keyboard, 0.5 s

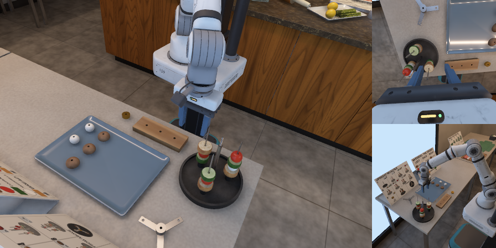R 66 475 483, 0 100 0, -88 0 48, 54. Base. Camera 708, 7 70 71, 99 -10 0

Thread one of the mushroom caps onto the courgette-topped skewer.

> a102 f25 w5
